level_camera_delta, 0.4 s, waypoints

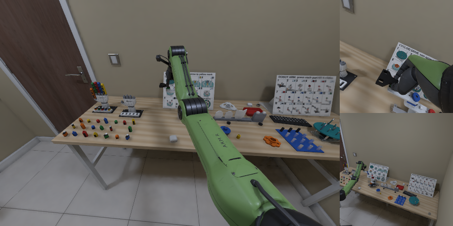R -13 260 688, -21 98 5, 9 -3 100, 4, tips 15 33 124, 16 60 125, 6 45 62, -10 43 56. Base. Head -25 35. Camera 524, 0 57 82, 100 0 0

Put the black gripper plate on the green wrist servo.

R500510500500500500496t503528488i506473487m500500500r500500500 B500500500
